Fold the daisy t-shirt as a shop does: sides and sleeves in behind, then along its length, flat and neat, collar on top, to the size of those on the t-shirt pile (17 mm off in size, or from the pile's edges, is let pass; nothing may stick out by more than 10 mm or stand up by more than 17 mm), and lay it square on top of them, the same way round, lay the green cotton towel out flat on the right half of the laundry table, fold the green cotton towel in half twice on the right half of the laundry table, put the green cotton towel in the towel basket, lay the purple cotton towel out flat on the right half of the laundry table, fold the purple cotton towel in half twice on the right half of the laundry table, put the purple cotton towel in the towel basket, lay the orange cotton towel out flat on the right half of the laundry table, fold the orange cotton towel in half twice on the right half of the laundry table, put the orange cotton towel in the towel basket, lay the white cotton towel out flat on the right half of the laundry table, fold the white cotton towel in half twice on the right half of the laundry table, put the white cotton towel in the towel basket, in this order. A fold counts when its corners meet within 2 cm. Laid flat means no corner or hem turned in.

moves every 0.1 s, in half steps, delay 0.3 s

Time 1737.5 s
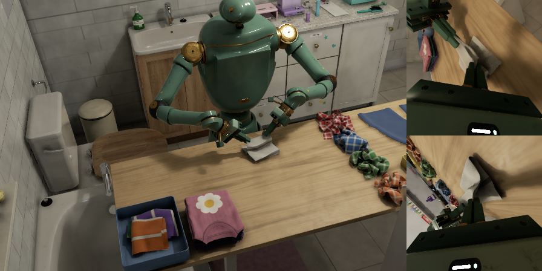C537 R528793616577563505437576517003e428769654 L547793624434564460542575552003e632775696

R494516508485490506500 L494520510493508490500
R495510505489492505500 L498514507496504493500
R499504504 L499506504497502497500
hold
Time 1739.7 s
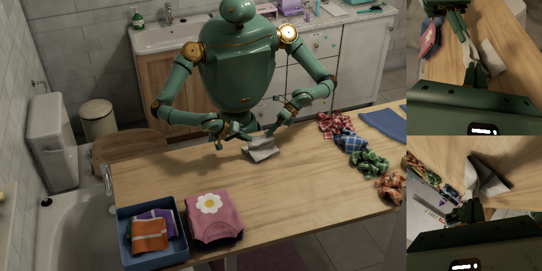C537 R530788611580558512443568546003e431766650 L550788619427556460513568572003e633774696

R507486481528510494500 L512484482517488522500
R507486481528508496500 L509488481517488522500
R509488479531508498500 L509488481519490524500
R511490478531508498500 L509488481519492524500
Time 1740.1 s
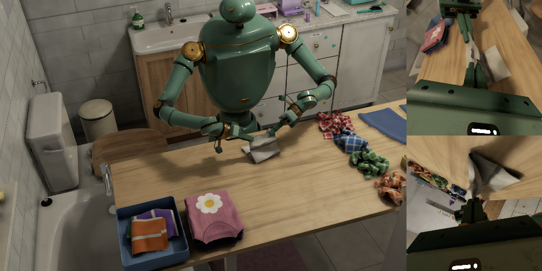C537 R532784607584552517451559564003e434765648 L552784615422548460495559580003e632775696

R510488476529506498500 L511488480519492522500
R510488476529506500500 L513490480519494522500
R512488476531506500500 L513492480519494524500
R511492474531506498500 L512494476521494523500
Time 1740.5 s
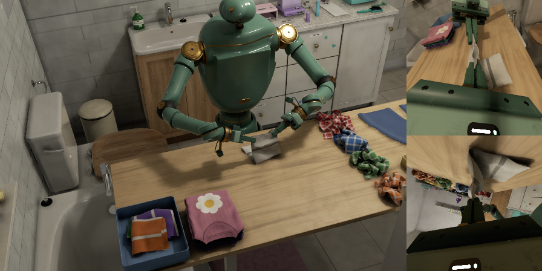C537 R534781603586545523456544578003e439764644 L554781610417539461480545587003e631776695

R510496476529506498500e542502488 L512496476520494521500
R507496481523504500500e538506494 L509496481515494517500
R505498488516502500500 L507498488510496512500
L505498495
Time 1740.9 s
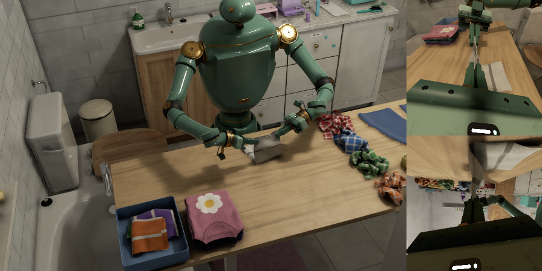C537 R536779597588538529460525588003e447762640 L556780605413531462470528591003e629776693

R499498498502502499500 L502498499502498501500
R498498501
hold
hold
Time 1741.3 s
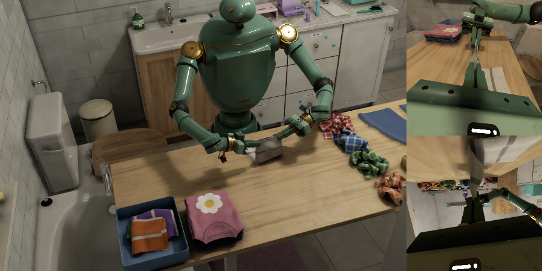C537 R538779594589533532461514591003e453762639 L558780602411526462465517592003e627776692

hold
R501502498501500502500 L503502495
R502504493501502504500e514504498 L506506490502502499500
R504508486503504503500e520506498 L508510483506504498500
R506512484505506505500e522502496 L507512479508504498500
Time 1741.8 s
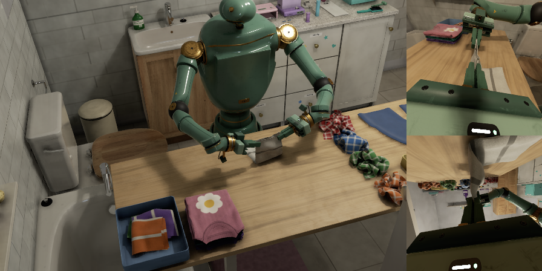C537 R537779594589533532462514591003e452762639 L558779602411526461465517592003e627776692

R506516484506506507500 L507514479510504497500
R506518486505508509500 L508516485510504497500
R502516493496504507500 L507518494502504491500
R499512502485500504500 L501516502492504488500
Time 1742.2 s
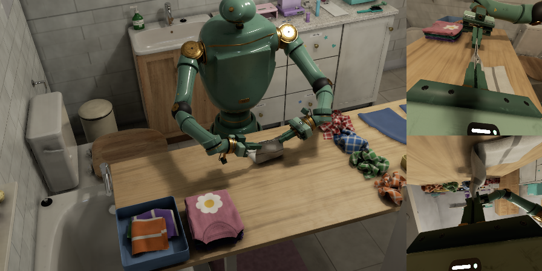C537 R539781591589535530464511593003e456763639 L559782598411528465467514593003e624774688

R493512510478496502500 L497512511485504483500
R488510516475494501500 L495508518481502483500
R489508520475492501500 L492506523481502483500
R488506524475492501500 L491508525481502485500
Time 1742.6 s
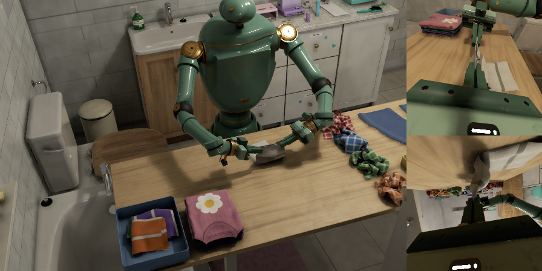C537 R539785590588540527466512593003e457763639 L560785596411533468471514595003e622772685

R488506522473492499500 L489508526481504485500
R489506522473490499500 L491506525481506483500
R491504521473490499500 L492506523481506483500
R490506524473490501500 L493506521482506480500
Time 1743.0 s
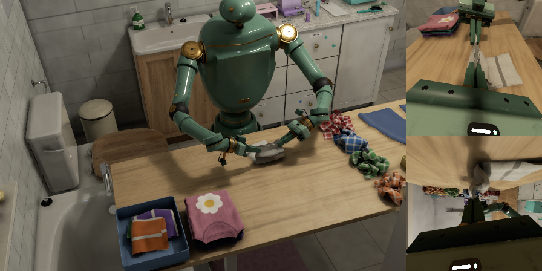C537 R538787594586545524461528588003e451766641 L558787601415538464475531592003e625775689

R489506522475490501500 L493504519483506482500
R489504520475490501500 L491504521483508482500
R489504522475490501500 L492506523483508482500
R491504521473490501500 L492506525482506480500
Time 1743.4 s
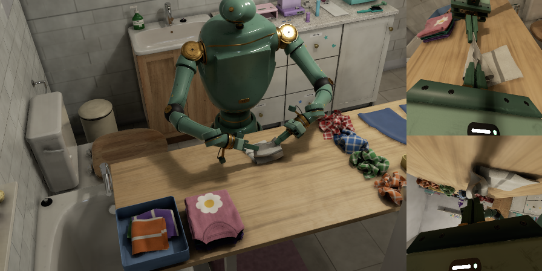C537 R536789598584550520455545577003e446769645 L556789605419544462484546587003e627776693

R489506520473490501500 L492504525482508480500
R489506520475490501500 L492504525483510482500
R489506520475490501500 L492506523484512482500
R487504520476488503500 L492506523484512482500
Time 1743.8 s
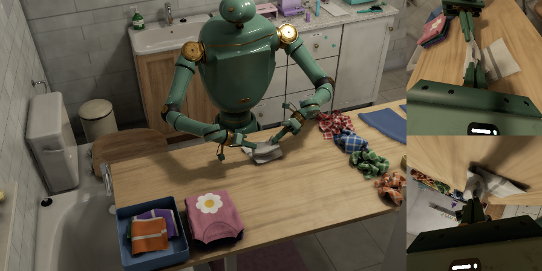C537 R534790603583554516450558564003e442771648 L554790610423549460496559581003e629777695

R489504520476488503500 L493506521484512482500
R491504519474490503500 L495510520486512479500
R491506519474490503500 L495512520486512479500
R488508518476488503500 L493510521486512481500
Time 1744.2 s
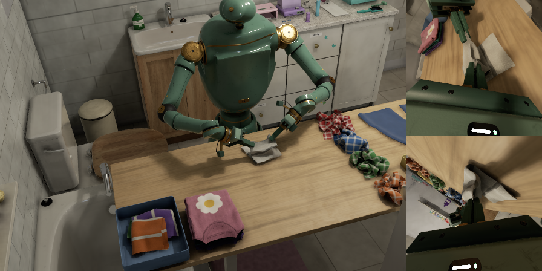C537 R532791607581557512445568548003e438772651 L552792615427554459510568572003e631777697

R488512518476488505500 L493514521488512480500
R489514520477488506500 L493518521490512478500
R489516520477488508500 L496518522490514478500
R488518518478488510500 L494518522490514478500
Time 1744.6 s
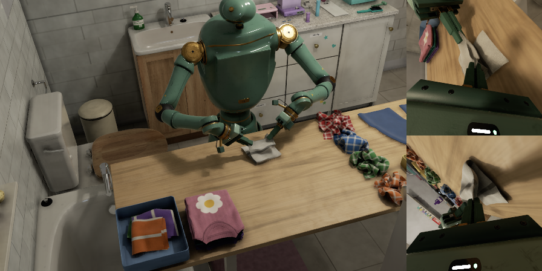C537 R530793611579560508440574530003e434774654 L550794619431560459527574562003e631777697

R490518517478488510500 L495520520492512477500
R490518517482488509500 L495522520494512479500
R492514515485490506500 L496518516495510483500
R493510510489494505500e498508507 L499512511497508488500
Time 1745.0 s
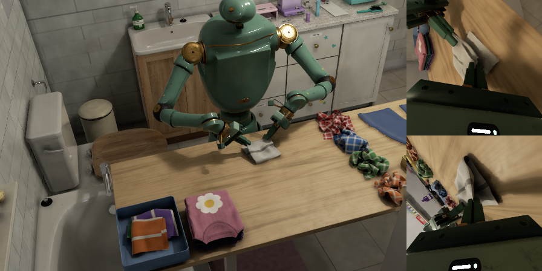C537 R529797615576565504435575512003e432774657 L548798623436566460543573553003e631776697

R495504504493496504500
L502502501501500496500
R498498499
hold
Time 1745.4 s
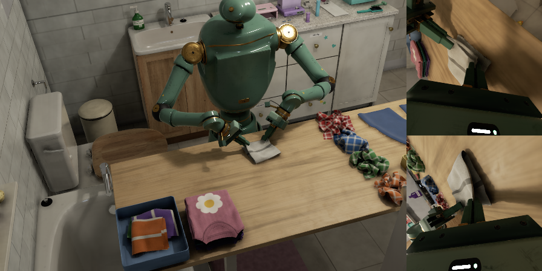C537 R527800618572569502431572499003e430776658 L547801626441571462555570546003e631776696

hold
R498496499506506500500 L502494501504496505500
R498492499512510499500 L504488499507492510500
R499484496518512497500 L505482496511488516500
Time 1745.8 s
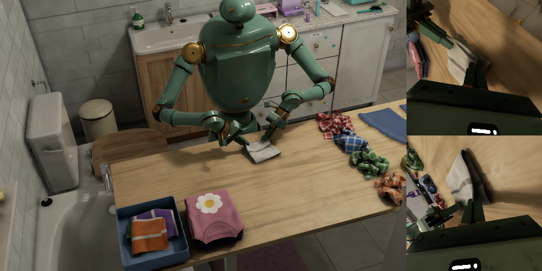C537 R527800618572570502430572497003e430776658 L547802626442572462556569546003e631776696

R498480494524516495500 L505478495514484519500
R500478492526518495500 L504474493514482521500
R502476491526518495500 L504474491514482521500
R502480493528516496500 L504476493515482523500
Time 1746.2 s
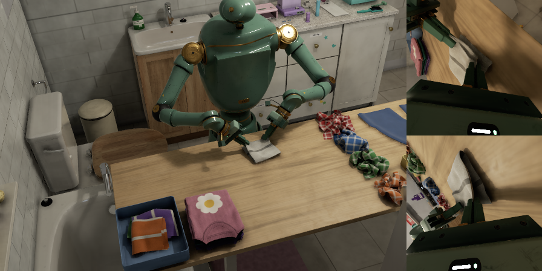C537 R528799618573568503432573507003e430775658 L547800626439570462549571551003e631776696

R500484494529514498500 L503482495517484522500
R500486494529514498500 L504484493519486522500
R500486494530514496500 L504486493519486524500
R500488494530512496500 L504486493519486524500
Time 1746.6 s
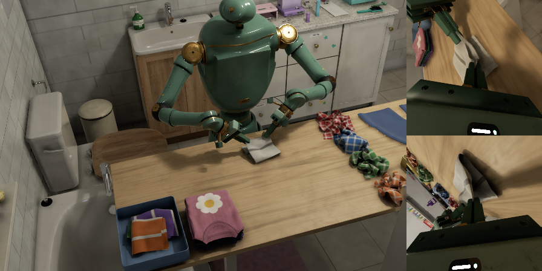C537 R528794616576564508437571532003e431773655 L548794624433563461528571565003e632777698

R502486493530512496500 L505486495519488522500
R504486493529512498500 L504486493519488522500
R504486491529512498500 L504486493517486524500
R503484489530512496500 L504486491517486524500
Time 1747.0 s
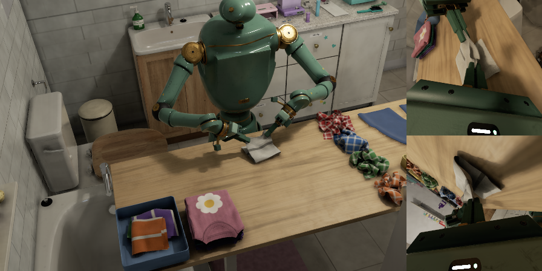C537 R528792615579560513442565549003e431772654 L548792622427557462512565575003e632777698

R504486491530512496500 L506488490519488522500
R504486491528512496500 L506486490519488522500
R504488491526510497500 L504488493516488520500
R502490493522508498500 L503490495513490517500
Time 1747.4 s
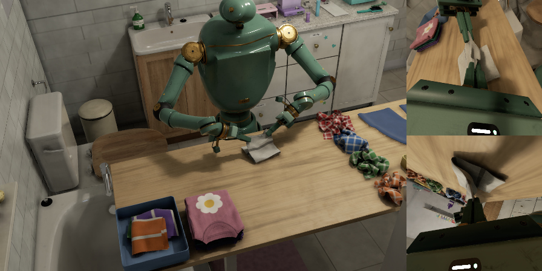C537 R529789613581555519448554567003e433770652 L549789620422550462494555583003e632778699

R503492495516506500500 L501492496510492512500
R502494499508504500500 L501496498506496507500
L500498500
hold
